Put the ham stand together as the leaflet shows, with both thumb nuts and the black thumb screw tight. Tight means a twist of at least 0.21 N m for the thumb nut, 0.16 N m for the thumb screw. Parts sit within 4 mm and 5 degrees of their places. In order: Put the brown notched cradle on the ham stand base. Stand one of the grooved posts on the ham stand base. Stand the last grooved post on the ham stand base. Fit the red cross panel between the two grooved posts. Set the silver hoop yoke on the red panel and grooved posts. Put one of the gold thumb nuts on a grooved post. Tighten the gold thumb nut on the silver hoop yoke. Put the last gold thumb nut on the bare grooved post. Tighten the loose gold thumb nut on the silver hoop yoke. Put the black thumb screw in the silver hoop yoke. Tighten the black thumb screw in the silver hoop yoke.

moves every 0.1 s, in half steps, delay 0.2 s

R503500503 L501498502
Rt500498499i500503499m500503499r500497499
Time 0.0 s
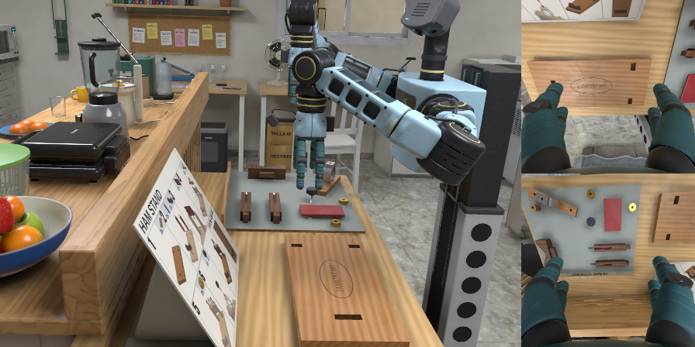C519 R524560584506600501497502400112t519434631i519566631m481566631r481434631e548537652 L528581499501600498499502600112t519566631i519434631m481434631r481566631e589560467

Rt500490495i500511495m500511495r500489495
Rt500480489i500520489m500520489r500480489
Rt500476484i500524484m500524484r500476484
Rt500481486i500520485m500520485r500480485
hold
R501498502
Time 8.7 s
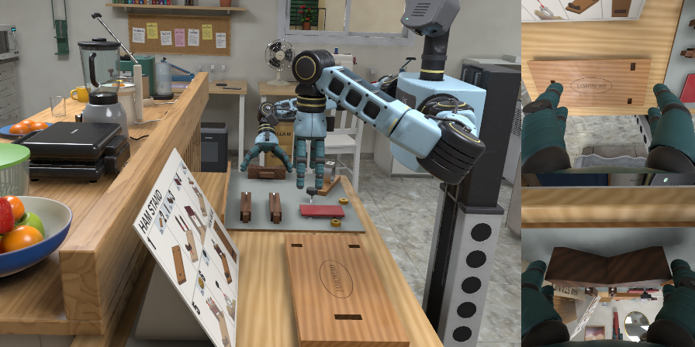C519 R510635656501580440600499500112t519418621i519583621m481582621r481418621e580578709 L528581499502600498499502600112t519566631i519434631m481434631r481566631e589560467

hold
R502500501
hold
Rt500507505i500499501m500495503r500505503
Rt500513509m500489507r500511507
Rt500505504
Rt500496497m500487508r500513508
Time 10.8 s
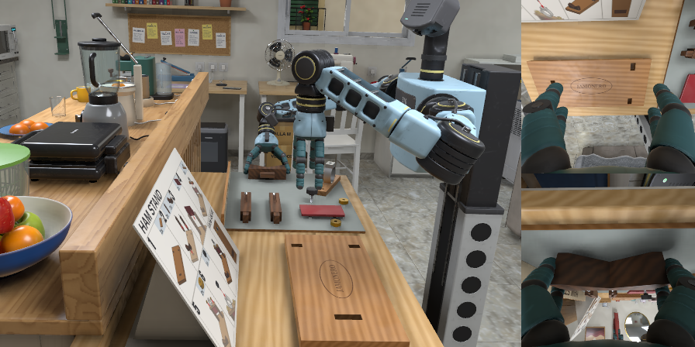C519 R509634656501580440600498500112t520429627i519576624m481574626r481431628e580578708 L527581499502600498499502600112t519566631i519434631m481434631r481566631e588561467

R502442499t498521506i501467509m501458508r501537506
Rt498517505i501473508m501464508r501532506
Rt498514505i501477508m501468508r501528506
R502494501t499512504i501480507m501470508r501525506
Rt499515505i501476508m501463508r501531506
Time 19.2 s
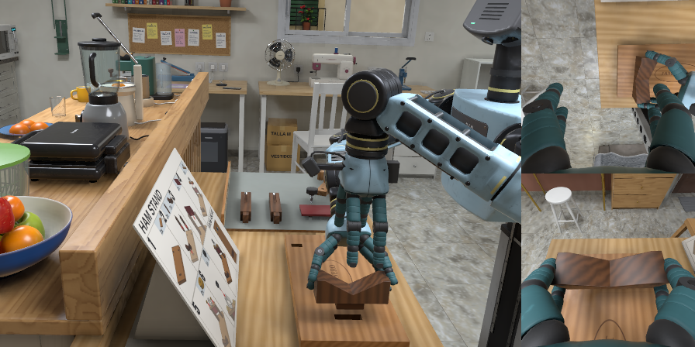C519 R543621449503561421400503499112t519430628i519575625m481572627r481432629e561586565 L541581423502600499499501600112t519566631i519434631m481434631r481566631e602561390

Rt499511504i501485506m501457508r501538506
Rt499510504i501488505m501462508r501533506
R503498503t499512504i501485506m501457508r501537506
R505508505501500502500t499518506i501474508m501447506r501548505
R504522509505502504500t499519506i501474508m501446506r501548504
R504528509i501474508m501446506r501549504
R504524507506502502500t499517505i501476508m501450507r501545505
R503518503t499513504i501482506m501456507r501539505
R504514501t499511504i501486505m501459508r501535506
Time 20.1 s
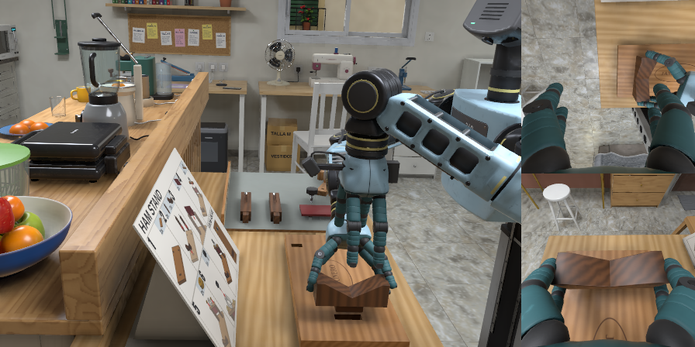C519 R543624450502562422400502499112t519430628i519575625m481572627r481432629e562587566 L541581423502600499499502600112t519566631i519434631m481434631r481566631e602561390

R504514501t499509504i501488505m501463508r501532506
R503514503i501488505m501465508r501530506
Rt499515505i501480507m501453507r501541506
Rt499519505i501474508m501447506r501547504
Ri501473508m501447506r501548504
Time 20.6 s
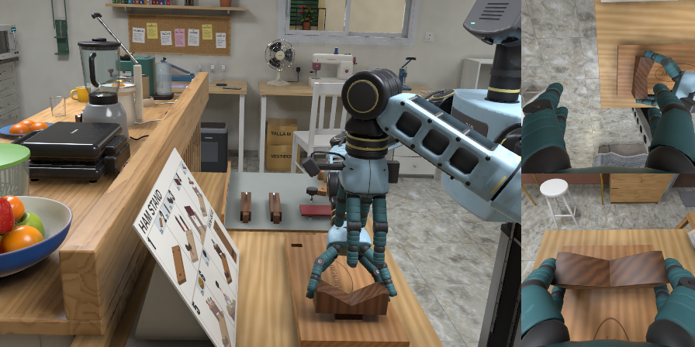C519 R544628450501564423400502500112t519429628i519575624m481572627r481432629e562588565 L541581423502600499499502600112t519566631i519434631m481434631r481566631e602561390

R501500502i501473508m501448506r501548504
Rt499515505i501479507m501453507r501541505
Rt499511504i501484506m501459508r501536506
Rt499509504i501489505m501464508r501530506
R501506502t499508503i501489505m501467508r501528506
R501518502502500501500t499509504i501488505m501463508r501531506
R501524502t500518506i501474508m501449507r501545505
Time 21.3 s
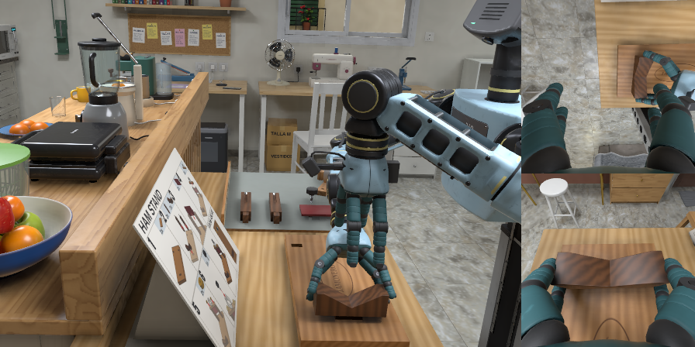C519 R544629450501564423400502500112t519430627i519575624m481572627r481432629e562588565 L541581423502600499499502600112t519566631i519434631m481434631r481566631e602561390

R501522502t500519505i501473508m501448506r501547504
R501514502t500519505i501473508m501447506r501547504
Ri501473508m501449506r501548504
Rt499515505i501479507m501454507r501541505
Rt499511504i501484506m501460508r501535506
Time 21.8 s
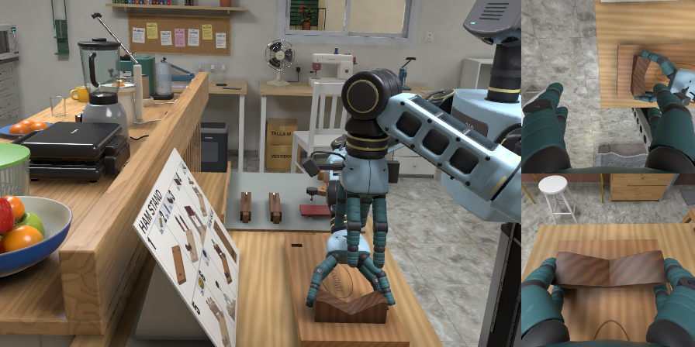C519 R544632450502564423400502499112t519430627i519575625m481572627r481432629e563590565 L541581423502600498499502600112t519566631i519434631m481434631r481566631e602561390

Rt499509504i501488505m501464508r501531506
Rt499508503i501490504m501468508r501528506
Rt499507503i501491504m501473508r501523506
Rt500503501i500496502m500489504r500509503
Rt500499500i500501500m500501500r500499500
Rt500497500i500503499m500503498r500497500
Rt500496499i500505498m500504497r500496499
Rt499485490i500515491m500515490r500485490
Rt499484488i500518487m500517489r500485489
Rt499489492i500513491m500510494r500489492
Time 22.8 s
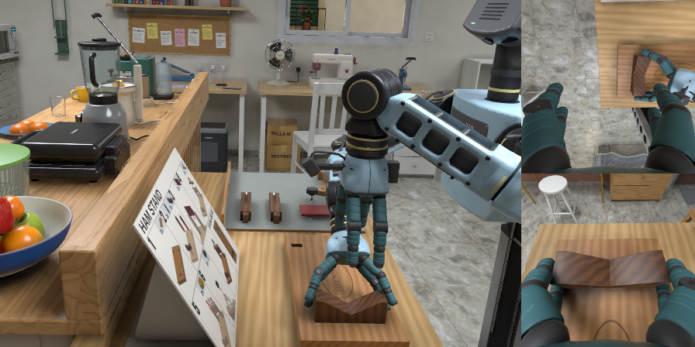C519 R544633450502564423400502500112t520425626i519579623m481575625r481428628e563590565 L541581423502600498499502600112t519566631i519434631m481434631r481566631e602561390

Rt500499499i500506496m500499500r500496497
Rt500500499i500499501
Rt500501500i500493505
Ri500490507
Rt500498499
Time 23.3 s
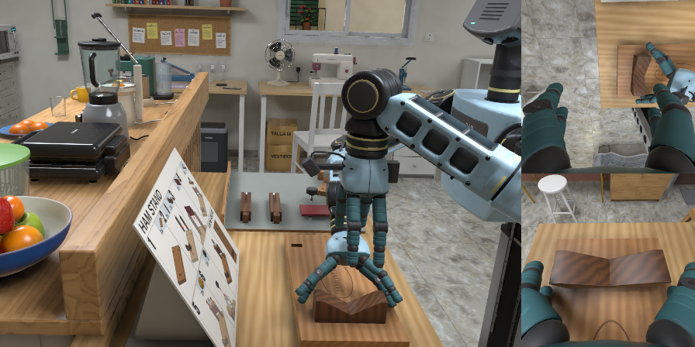C519 R544633450501564424400502500112t519416620i519594613m481586619r481416620e563590565 L541581423502600498499502600112t519566631i519434631m481434631r481566631e602561390

hold
Ri500498501
R501498502t500504503i500498501m500496503r500504503
R501484511t500512508i500489507m500488508r500512508
R500464521i500489507m500488508r500512508
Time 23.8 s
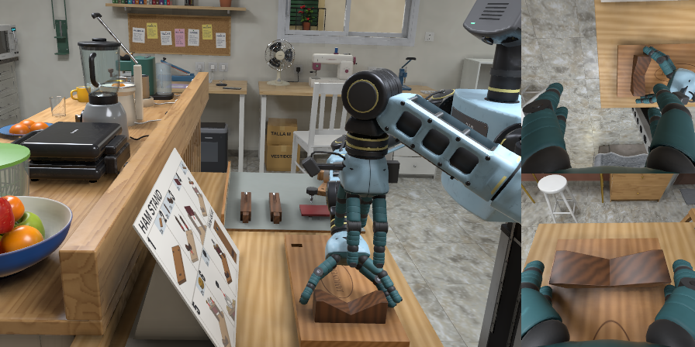C519 R544633450501564424400502500112t519416620i519584620m481583620r481416620e563590565 L541581423502600499499502600112t519566631i519434631m481434631r481566631e602561390

R501442534t500512507i500490506m500488507r500511506
R502424544501500498500t500513505i500486507m500487506r500513506
R496418574504514485500t500512503i500487505m500488503r500512504
R485420606512532466500t500510502i500488504m500489502r500510503
R474438636516552449500t500513501i500490502m500486501r500514501
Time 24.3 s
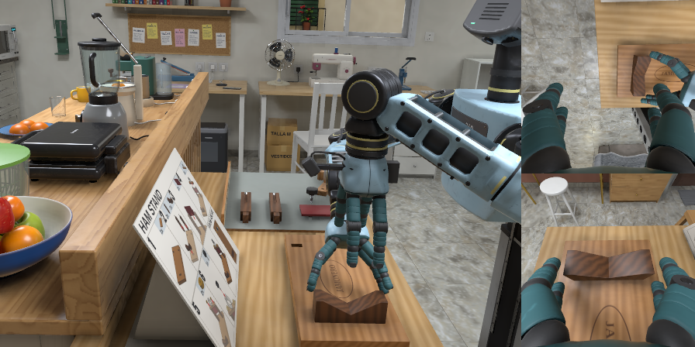C519 R543624455501565424400502500112t519434630i519570629m481567630r481432629e561587569 L541581423502600499499501600112t519566631i519434631m481434631r481566631e602561390

R465458654522568438500t500512500i500487500m500487500r500513500
R460478659524578430500t500511500i500488500m500488500r500512500
R458490657526584428500t500511500i500489500m500489500r500511500
R462496649526588428500t500511500i500488500m500488500r500512500
R466496644527592433500t500511500i500488500m500488500r500512500
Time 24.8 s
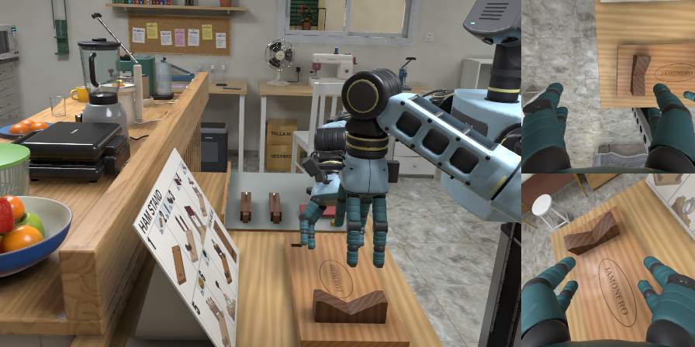C519 R538615483497573432415534539084t519452631i519552631m481549631r481450631e561581588 L541581423502600499499501600112t519566631i519434631m481434631r481566631e602561390

R467496640528596437500t500511500i500489500m500488500r500511500
R468496636527598439500t500511500i500489500m500488500r500512500
R469496635526600443500t500505500i500488500m500495500r500510500
R467496632528602445500t500504500i500495500m500495500r500505500
R467496632529604450500i500495500m500497500r500504500
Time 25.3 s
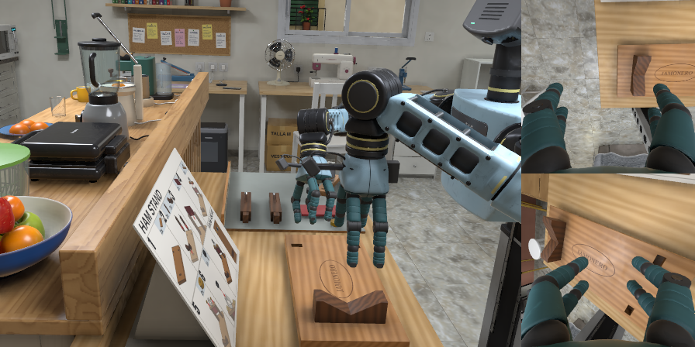C519 R533614511494585448475549584052t519468631i519537631m481533631r481466631e565576603 L541581423502600499499501600112t519566631i519434631m481434631r481566631e602561390

R465496633527606454500t500503499i500497499m500495499r500504499
R466496636528608458500t500501500i500497500m500498500r500502500
R465496640527610462500
R466496644528610466500
R466494650527612470500
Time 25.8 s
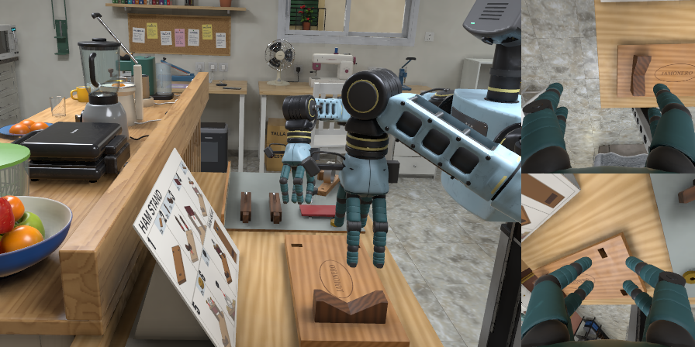C519 R527613536494595469550530581042t519471631i519530631m481529631r481472631e570572613 L541581423502600499499501600112t519566631i519434631m481434631r481566631e602561390

R465494656528610475500
R464500660527606478500
R465522648523592484500
R469552626520574489500
R478568585514550494500
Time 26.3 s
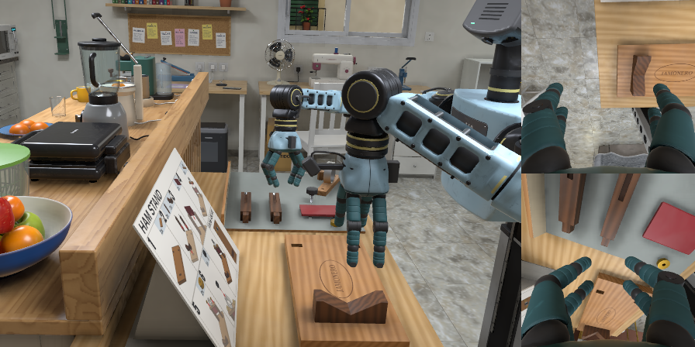C519 R520612564497599489596506528042t519471631i519529631m481529631r481471631e576567621 L541581423502600499499501600112t519566631i519434631m481434631r481566631e602561390

R488570549e505512504
R496552522
hold
hold
hold
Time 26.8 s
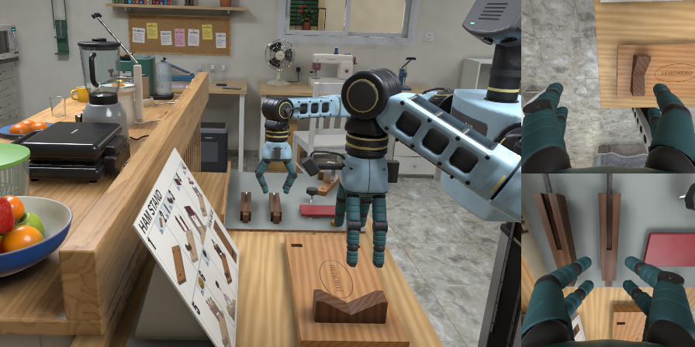C519 R515623577499600497600501501042t519471631i519529631m481529631r481471631e579569623 L541581423502600498499502600112t519566631i519434631m481434631r481566631e602561390

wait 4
R502500499
R503500497
hold
hold
hold
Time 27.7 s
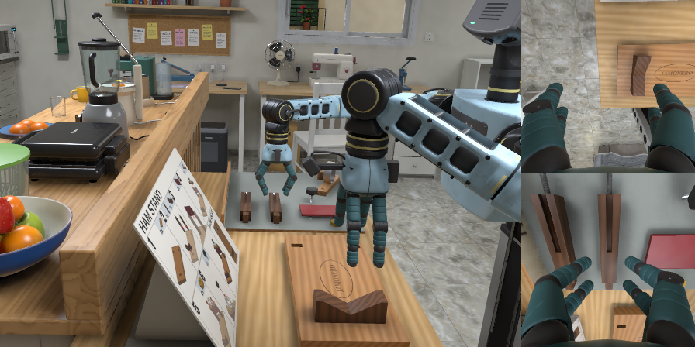C519 R515624577499600497600501500042t519471631i519529631m481529631r481471631e579569623 L541581423502600498499502600112t519566631i519434631m481434631r481566631e602561390

R503524503500502500500
R503550503
R503566503
R501566502
R501554502
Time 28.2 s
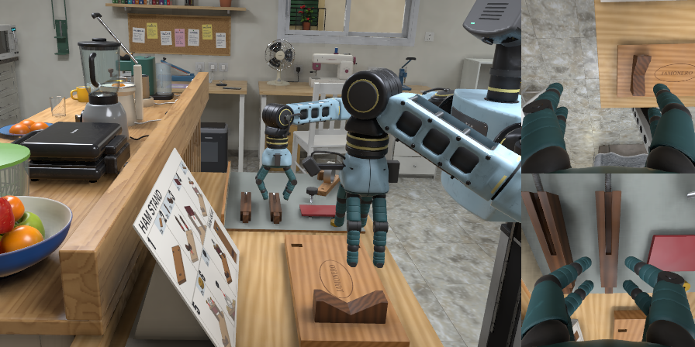C519 R516629577500600498600500500042t519471631i519529631m481529631r481471631e579570623 L541581423502600498499502600112t519566631i519434631m481434631r481566631e602561390

R504540501
R504524501
hold
hold
hold
